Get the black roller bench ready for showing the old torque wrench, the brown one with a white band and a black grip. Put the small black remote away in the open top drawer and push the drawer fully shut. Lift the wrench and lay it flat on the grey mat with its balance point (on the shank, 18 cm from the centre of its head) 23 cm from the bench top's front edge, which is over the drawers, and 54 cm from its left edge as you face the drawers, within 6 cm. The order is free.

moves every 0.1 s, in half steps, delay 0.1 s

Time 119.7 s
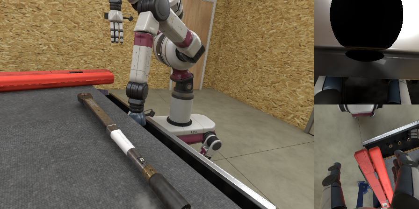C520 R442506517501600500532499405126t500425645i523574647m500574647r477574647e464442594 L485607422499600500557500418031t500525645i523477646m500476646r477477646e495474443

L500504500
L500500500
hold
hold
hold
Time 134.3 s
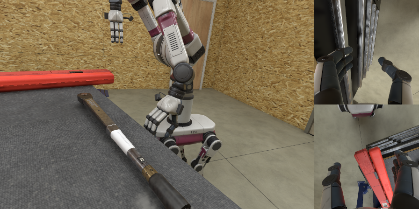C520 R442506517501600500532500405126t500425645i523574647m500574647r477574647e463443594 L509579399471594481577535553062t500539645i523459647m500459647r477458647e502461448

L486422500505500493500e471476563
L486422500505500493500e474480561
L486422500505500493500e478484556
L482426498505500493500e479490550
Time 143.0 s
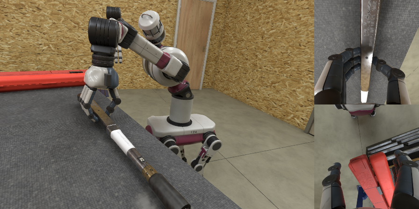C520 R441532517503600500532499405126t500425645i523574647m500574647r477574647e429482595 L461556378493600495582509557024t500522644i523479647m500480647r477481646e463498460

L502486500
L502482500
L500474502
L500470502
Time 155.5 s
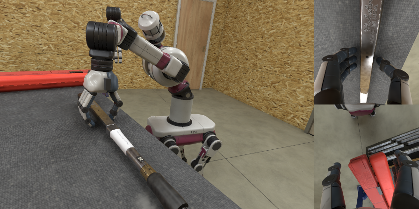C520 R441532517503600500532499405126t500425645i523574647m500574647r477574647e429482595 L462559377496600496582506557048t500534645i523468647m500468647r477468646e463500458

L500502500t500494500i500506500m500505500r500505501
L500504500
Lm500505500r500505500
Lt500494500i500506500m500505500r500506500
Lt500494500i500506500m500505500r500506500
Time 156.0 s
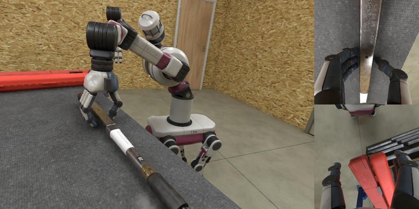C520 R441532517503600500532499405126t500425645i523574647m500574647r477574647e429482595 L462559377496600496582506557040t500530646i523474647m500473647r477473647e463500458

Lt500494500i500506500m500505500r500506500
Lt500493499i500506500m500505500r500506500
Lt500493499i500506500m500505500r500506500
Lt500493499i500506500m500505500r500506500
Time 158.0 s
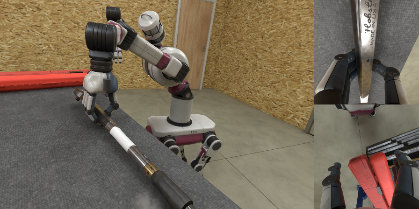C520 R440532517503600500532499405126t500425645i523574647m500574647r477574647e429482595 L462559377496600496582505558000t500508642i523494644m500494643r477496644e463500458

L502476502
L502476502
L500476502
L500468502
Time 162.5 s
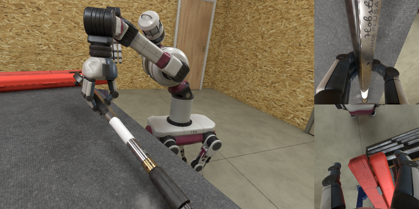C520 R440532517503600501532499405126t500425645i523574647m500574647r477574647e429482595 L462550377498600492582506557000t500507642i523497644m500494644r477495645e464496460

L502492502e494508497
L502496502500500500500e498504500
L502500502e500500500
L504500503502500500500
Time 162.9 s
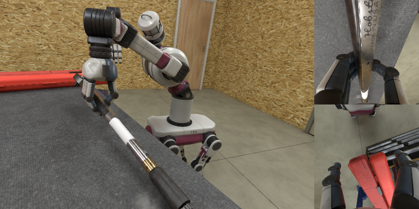C520 R440532517503600501532499405126t500425645i523574647m500574647r477574647e429482595 L461551377498600492582506557000t500507642i523497644m500495644r477495645e463498460

L503504505
L500508502502498502500
L501506504m500514494
L504504503502500502500
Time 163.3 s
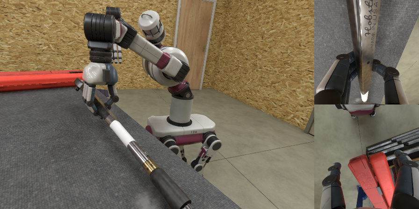C520 R440533517503600501532500405126t500425645i523574647m500574647r477574647e429482595 L462555377498600494582505557000t500507642i523497644m500495644r477496644e463498460

L502504502502500502500t500479488r500513494
L502504502m500514493
L502500502502498502500
L501496504t500478487
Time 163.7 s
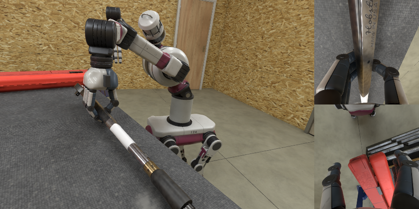C520 R440532517503600501532499405126t500425645i523574647m500574647r477574647e429482595 L462558377497600495582505557000t500507642i523497644m500495644r477497644e463499459

L502494502502500502500i500507497
Lr500511495
hold
hold
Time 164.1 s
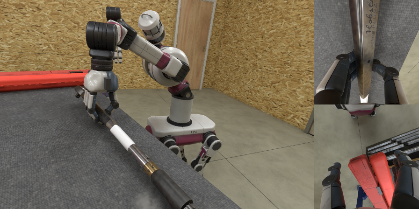C520 R440532517503600501532499405126t500425645i523574647m500574647r477574647e429482595 L462559377496600496582505557000t500507642i523497644m500495644r477498644e463499459

L502496502t500483491i500506498m500511495r500508497
Lt500494497i500502499m500504498r500503499
Lt500501500i500499500m500499500r500499500
Lt500502500i500498500m500498500r500498500
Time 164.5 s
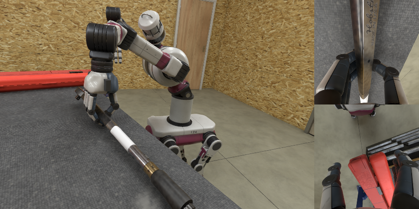C520 R440532517503600501532499405126t500425645i523574647m500574647r477574647e429482595 L462560377496600496582505557000t500508643i523496644m500494645r477497644e463500459

Lt500502499i500498499m500497500r500498499
Lt500501499i500498499m500496500r500498499
Lt500511499i500486500m500486500r500486499
Lt500522500i500481500m500477500r500480500
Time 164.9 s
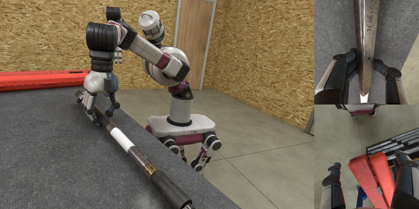C520 R440532517503600500532499405126t500425645i523574647m500574647r477574647e429482595 L462560377496600496582505557009t500515644i523489645m500488646r477489646e463499458

Lt500524500i500477500m500477500r500477500
Lt500517500i500479499m500486500r500479499
Lt500504500i500491500m500497500r500492500
Lt500497501i500501501m500502501r500501501
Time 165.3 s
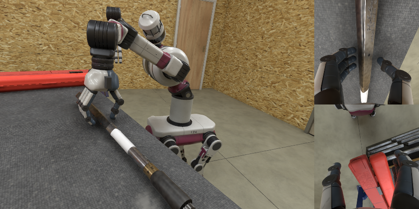C520 R440533517503600500532499405126t500425645i523574647m500574647r477574647e429482595 L462559377496600496582506557053t500537644i523463645m500466646r477463645e463499458

Li500506501r500505501
hold
hold
hold
hold
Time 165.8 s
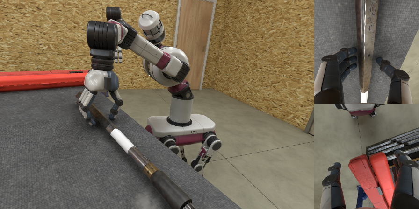C520 R440532517503600500532499405126t500425645i523574647m500574647r477574647e429482595 L462559377496600496582506557047t500533645i523468646m500468647r477468646e463499458

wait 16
L500500500
L498502498
hold
hold
hold
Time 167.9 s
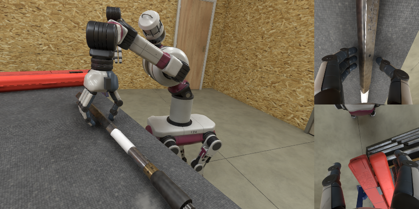C520 R441532517503600500532499405126t500425645i523574647m500574647r477574647e429482595 L462559377496600496582506557047t500533645i523469646m500469647r477468646e463499458

L502498498500500502500
L505498495497500504500
L509498491495500507500
L512496487493498509500
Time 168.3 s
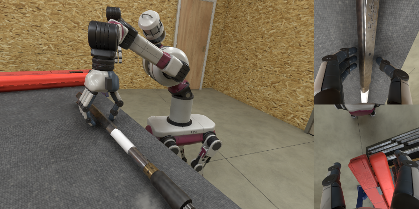C520 R441532517503600500532499405126t500425645i523574647m500574647r477574647e429482595 L462559377494600495582508557047t500533645i523469646m500469647r477468646e464499458

L514494484490498513500e505494497
L517494482490498515500e503498496
L517496482490498515500e505496497
L517496482490498515500e503500494
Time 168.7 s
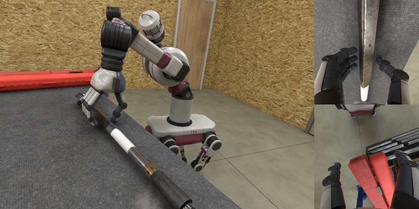C520 R441532517503600500532499405126t500425645i523574647m500574647r477574647e429482595 L465558373485598489580519558047t500533645i523469646m500469647r477468646e465497458

L517494480488498515500e505496497
L517496482490498513500e505498495
L512496484490498513500e503502492
L512496487492498511500e501504494
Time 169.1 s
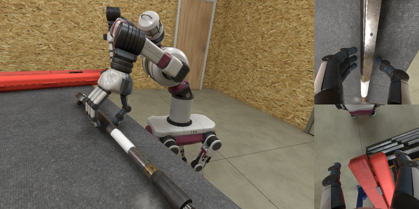C520 R440532517503600500532499405126t500425645i523574647m500574647r477574647e429482595 L468557369475595481576531557046t500533645i523469646m500469647r477468646e466497457

L509498491495498507500e497510495
L505500493497500504500e495514495
L503502496498500502500
hold
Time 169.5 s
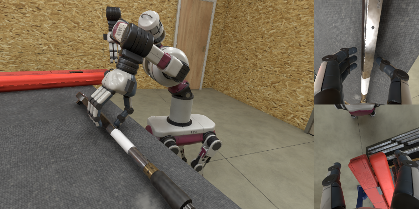C520 R440532517503600500532499405126t500425645i523574647m500574647r477574647e429482595 L470556367470593478574537556046t500533645i523469646m500469647r477468646e465499455

hold
hold
Lt500495500i500504500m500504500r500504500
L502500502t500488500i500512500m500512500r500512500
Lt500488500m500512500
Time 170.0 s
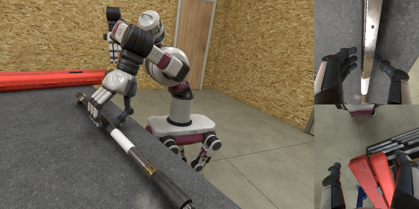C520 R441532517503600500532499405126t500425645i523574647m500574647r477574647e429482595 L470556367470593477574537556045t500532645i523469646m500469647r477469646e465499455

Lt500489500i500512500m500512500r500512500
Lt500496499i500501500m500502500r500501500
Lt500485494i500507497m500507497r500505498
Lt500474487i500513494m500513494r500510495
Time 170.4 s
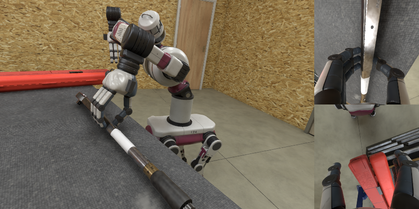C520 R441532517503600500532499405126t500425645i523574647m500574647r477574647e429482595 L470556367470593477574538556028t500524646i523478647m500479648r477479647e465499456

Lt500471485i500515494m500515494r500513495
Lt500471485i500516494m500516494r500513495
Lr500514495
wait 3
L498498498503500496500
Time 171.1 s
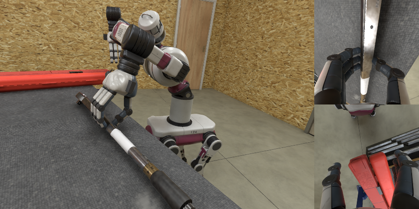C520 R441532517503600500532499405126t500425645i523574647m500574647r477574647e429482595 L470557367470593477574538556025t500521644i523478646m500479646r477479646e465499456

L496498497505500495500
L494498497505500493500
L495498495505500491500
L493500495507500491500
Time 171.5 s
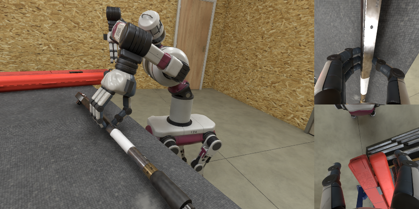C520 R441532517503600500532499405126t500425645i523574647m500574647r477574647e429482595 L470556367473594479575534557025t500521644i523478646m500479646r477479646e465499455

L491500493507500491500
L491500493507500491500
L489500492507500491500
L489502492507500491500
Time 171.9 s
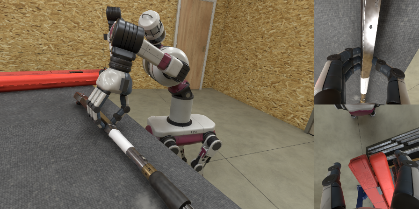C520 R441532517503600500532499405126t500425645i523574647m500574647r477574647e429482595 L469556366480597485577525559024t500521644i523479646m500479646r477479646e466501452

L489502492505500491500
L489504492505500491500
L489504492507500493500
L487506492507500493500
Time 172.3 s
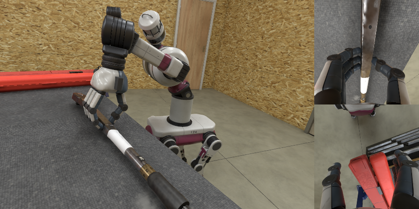C520 R441532517503600500532499405126t500425645i523574647m500574647r477574647e429482595 L468555365488599489578516561023t500520643i523479646m500479646r477480646e466503449

L487506492507500493500
L487506492507500493500t500474488m500517494
L489508492505502493500
L489508492505502495500
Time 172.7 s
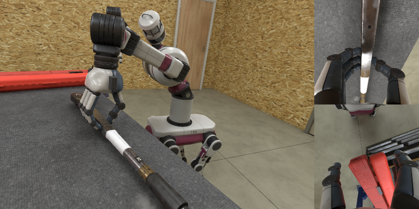C520 R441532517503600500532499405126t500425645i523574647m500574647r477574647e429482595 L467555364495600496579507562023t500520643i523479646m500479646r477480646e468506445

hold
L491508495502500500500
L492508497500500500500
hold
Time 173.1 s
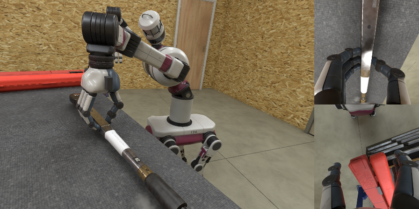C520 R441532517503600500532499405126t500425645i523574647m500574647r477574647e429482595 L466555364498600498579503561023t500519643i523479646m500479646r477480646e469507443

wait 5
L496504497t500487496i500508498m500509498r500507498
L500502498t500499500i500501500m500501500r500501500
Lt500502500i500499500m500499500r500499500
L500502500t500503500i500497500m500497500r500497500
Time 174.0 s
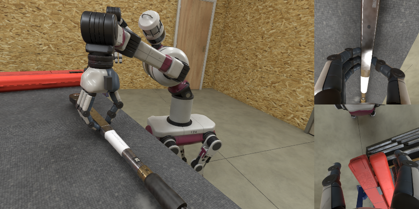C520 R441532517503600500532499405126t500425645i523574647m500574647r477574647e429482595 L466555364498600498579503561024t500520643i523478646m500479647r477479646e469506443

Lt500503500i500496500m500496500r500496500
L500502500t500507501i500493500m500493500r500493500
Lt500508501m500494500
Lt500507501r500495500
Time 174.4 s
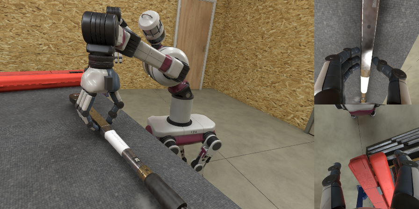C520 R441532517503600500532499405126t500425645i523574647m500574647r477574647e429482595 L466555364497600498579504561032t500524643i523474646m500474647r477475646e469506443

hold
Lt500503501m500499500
hold
Lr500499501
hold
L498502502
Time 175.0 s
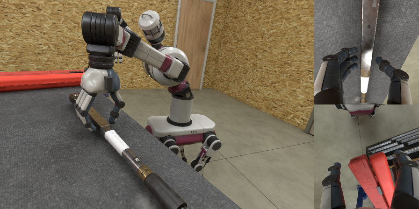C520 R441532517503600500532499405126t500425645i523574647m500574647r477574647e429482595 L466555364497600498579504561044t500532645i523470646m500470647r477469646e469506443

L497502504
L495504507498500502500e488504511
L492506511497500504500e484508516
L488508513497500504500e485502520
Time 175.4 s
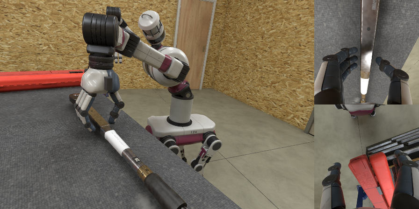C520 R441532517503600500532499405126t500425645i523574647m500574647r477574647e429482595 L465556365496600497579505561044t500532645i523470646m500470647r477469647e468506445

L490508513497498504500e487498520
L490508515495500503500
L490508515
L488506513498500502500
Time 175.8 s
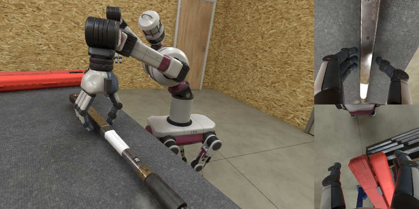C520 R441532517503600500532499405126t500425645i523574647m500574647r477574647e429482595 L463557368494600494579508561044t500532645i523470646m500470647r477469647e465507449

L490506511497498504500
L493504507
L497502506
hold
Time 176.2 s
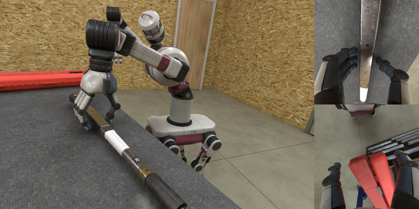C520 R441532517503600500532499405126t500425645i523574647m500574647r477574647e429482595 L461558370492599493578511562044t500532645i523470646m500470647r477469647e463506453

hold
hold
Lt500491500i500508500m500509500r500509500
Lt500488500i500512500m500513500r500513500
Lt500488500r500513500
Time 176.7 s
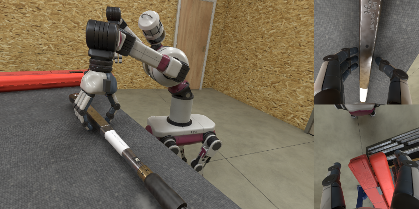C520 R441532517503600500532499405126t500425645i523574647m500574647r477574647e429482595 L461558370492599493578511562037t500529645i523473646m500474647r477473647e463506453

Lt500495499i500502500m500503499r500503499
Lt500488495i500505498m500506497r500505497
Lt500482492i500508497m500509496r500509496
L500498500t500481491i500510496m500511496r500510496
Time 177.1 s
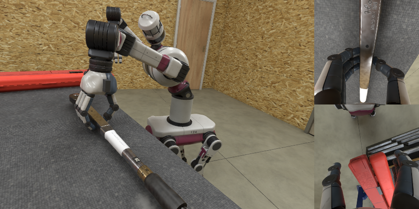C520 R440532517503600500532499405126t500425645i523574647m500574647r477574647e429482595 L461559370492599493578510562023t500520644i523479646m500480646r477480646e463507453

Lt500478490i500512496m500513496r500512496
Lt500477489i500513496m500514495r500513496
Lt500474488i500514495m500516495r500515495
Lm500515495
hold
Lt500475488i500513496r500514496
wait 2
L500492500t500476489m500514496r500513496
L502490500
L502488500t500477490i500512496m500513496
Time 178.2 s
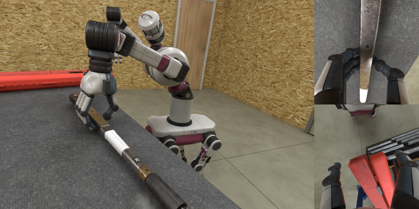C520 R440532517503600500532499405126t500425645i523574647m500574647r477574647e429482595 L461559370492599493578510562021t500520644i523481646m500481646r477481646e463507453

L502484500t500478490m500513495
L502480502r500512495
L502476502t500478491i500511496r500512496
L499474504t500479491m500512496r500511496
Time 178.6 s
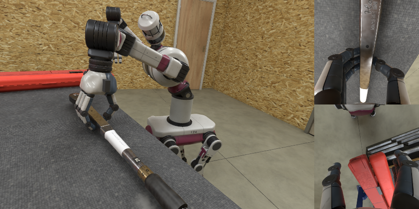C520 R440532517503600501532500405126t500425645i523574647m500574647r477574647e429482595 L461558370492599493578510562022t500520644i523480646m500481647r477481646e463506453

L502476502
L502470502
L502472502t500479491i500510497m500511496
L499476504t500480491
